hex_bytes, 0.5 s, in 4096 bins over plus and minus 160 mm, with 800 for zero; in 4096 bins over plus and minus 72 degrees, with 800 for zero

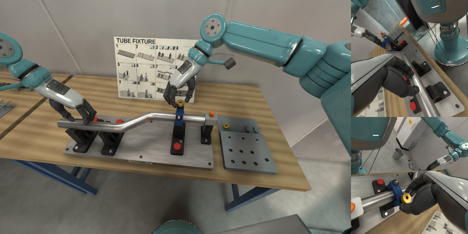R 18 310 351, 0 100 0, -90 0 -44, 33, tips 15 23 125, 21 71 126, 4 71 125. L -316 329 284, -17 98 1, -98 -17 2, 30, tips 15 -24 125, 24 -69 125, 6 -69 125. Base. Camera 1338, 0 74 67, 100 0 0

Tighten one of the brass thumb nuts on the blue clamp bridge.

8038038027F67FA2D9EE68128D37C37F476D7D68007AD7E8800800800800800800A9A800800800800800800800800800800800800
